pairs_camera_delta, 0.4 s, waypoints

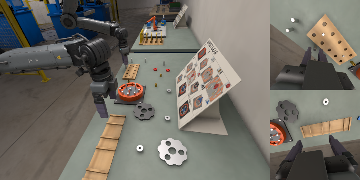R -101 57 525, 7 80 59, -18 60 -78, 94. L -75 -214 1056, 7 80 59, 40 52 -75, 27. Base. Camera 506, -7 -80 -59

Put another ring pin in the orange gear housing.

R: position x=+0 y=+0 z=+1 | L: position x=+2 y=+18 z=+13 rotation rx=+0.0 ry=+0.1 rz=+0.0 | base forward=+0 left=+0 turn_left=-0.1
